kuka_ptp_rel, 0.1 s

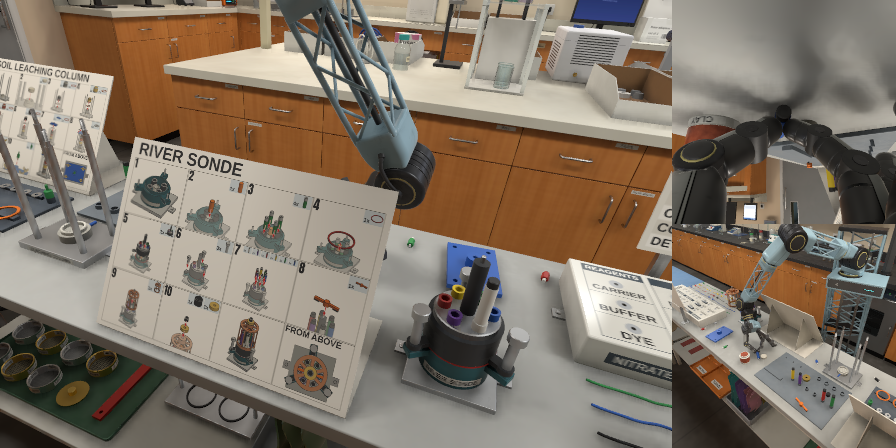R joints 26 66 -24 91 79 65 124, 692 -331 28, 41 52 -75, -74 67 6, 0, tips 0 -14 175, 30 105 171, 0 9 177, -30 106 171. Torso joints 605. Base. Camera 3 -413 480, 86 6 -51, 11 -99 6

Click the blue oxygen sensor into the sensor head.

PTP_REL {A1 0.22, A2 0.03, A3 -0.07, A4 -0.05, A5 -0.13, A6 0.14, A7 -0.10}
